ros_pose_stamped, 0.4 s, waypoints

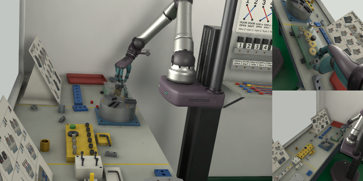R 290 -276 74, 0 0 -100, 83 56 0, 21, tips 16 29 124, 24 64 125, 6 65 125, -10 43 56, -22 41 51. Base. Camera 741 1627 631, -26 -92 -30, -97 23 11
pose: {position: {x: 0.2901, y: -0.2762, z: 0.0739}, orientation: {x: 0.469, y: 0.883, z: 0.000, w: 0.000}}
gripper: {position: 0.0213}
thumb: {thumb_x: 0.0156, thumb_y: 0.0287, thumb_z: 0.1243}
index: {index_x: 0.0239, index_y: 0.0644, index_z: 0.1250}
middle: {middle_x: 0.0061, middle_y: 0.0655, middle_z: 0.1249}
ring: {ring_x: -0.0098, ring_y: 0.0432, ring_z: 0.0559}
little: {little_x: -0.0217, little_y: 0.0414, little_z: 0.0512}
base: {forward: 0.0000, left: 0.0000, turn_left: 0.000}

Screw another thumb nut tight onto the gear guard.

pose: {position: {x: 0.2899, y: -0.2758, z: 0.0706}, orientation: {x: 0.485, y: 0.875, z: 0.000, w: 0.001}}
gripper: {position: 0.0062}
thumb: {thumb_x: 0.0170, thumb_y: 0.0450, thumb_z: 0.1199}
index: {index_x: 0.0229, index_y: 0.0565, index_z: 0.1231}
middle: {middle_x: 0.0060, middle_y: 0.0572, middle_z: 0.1219}
ring: {ring_x: -0.0100, ring_y: 0.0426, ring_z: 0.0560}
little: {little_x: -0.0213, little_y: 0.0414, little_z: 0.0512}
